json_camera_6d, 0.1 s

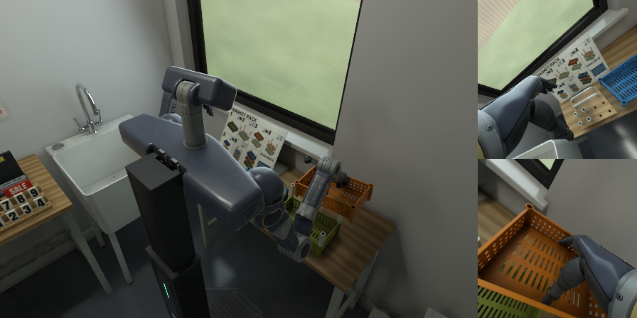R 392 129 1293, 2 78 63, 69 -47 56, 96, tips 11 -19 120, 22 115 120, 4 121 122, -10 41 66, -22 39 59. L -176 -195 1456, 3 79 61, -72 44 -54, 96, tips 15 12 123, 21 -106 124, 4 -106 125, -13 -107 122, -28 -104 102. Base. Camera 1138, -3 -79 -62
{"right": {"position": [0.392, 0.129, 1.293], "rotation": [-0.727, -0.420, 0.543, 0.686, -0.469, 0.556], "gripper": 0.096, "thumb": [0.011, -0.019, 0.120], "index": [0.022, 0.115, 0.120], "middle": [0.004, 0.121, 0.122], "ring": [-0.010, 0.041, 0.066], "little": [-0.022, 0.039, 0.059]}, "left": {"position": [-0.176, -0.195, 1.456], "rotation": [0.698, 0.424, -0.577, -0.716, 0.443, -0.540], "gripper": 0.096, "thumb": [0.015, 0.012, 0.123], "index": [0.021, -0.106, 0.124], "middle": [0.004, -0.106, 0.125], "ring": [-0.013, -0.107, 0.122], "little": [-0.028, -0.104, 0.102]}, "base": [0.000, 0.000, 0.000]}

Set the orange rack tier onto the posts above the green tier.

{"right": {"position": [0.347, 0.134, 1.284], "rotation": [-0.729, -0.421, 0.540, 0.685, -0.463, 0.563], "gripper": 0.096, "thumb": [0.012, -0.033, 0.112], "index": [0.023, 0.116, 0.119], "middle": [0.004, 0.134, 0.115], "ring": [-0.010, 0.041, 0.066], "little": [-0.022, 0.039, 0.059]}, "left": {"position": [-0.176, -0.195, 1.455], "rotation": [0.698, 0.424, -0.577, -0.716, 0.443, -0.540], "gripper": 0.096, "thumb": [0.015, 0.012, 0.123], "index": [0.021, -0.106, 0.124], "middle": [0.004, -0.106, 0.125], "ring": [-0.013, -0.107, 0.122], "little": [-0.028, -0.104, 0.102]}, "base": [0.000, 0.000, 0.000]}
